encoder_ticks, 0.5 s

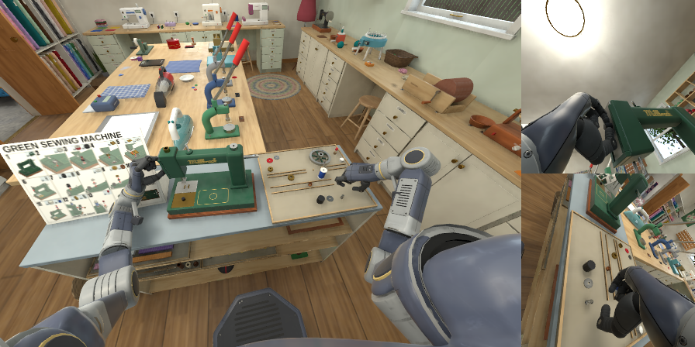R joints 66 34 -24 87 54 -106 -81, 425 -422 77, 14 -10 -99, 57 82 0, 14, tips 18 27 106, 17 68 108, 7 44 74, -10 40 66, -21 39 59. L joints 33 38 -21 35 145 -95 -108, 582 224 194, 47 -88 7, 1 -7 -100, 3, tips 18 -34 106, 18 -57 108, 6 -45 63, -10 -43 56, -22 -42 51. Torso joints 647. Base. Head -11 50. Camera 109 -15 624, 63 -13 -76, -20 -98 0
2794,2429,1771,3043,2665,844,1124,14,18,27,106,17,68,108,7,44,74,-10,40,66,-21,39,59,2420,2486,1806,2449,3701,968,820,3,18,-34,106,18,-57,108,6,-45,63,-10,-43,56,-22,-42,51,647,0,0,2048,1918,2614

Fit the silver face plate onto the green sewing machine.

2794,2430,1771,3042,2665,844,1123,14,18,26,106,17,68,108,7,44,74,-10,40,66,-21,39,59,2419,2485,1806,2449,3702,969,819,16,18,-24,107,17,-66,108,6,-45,69,-10,-41,61,-21,-40,56,647,0,0,2048,1918,2614
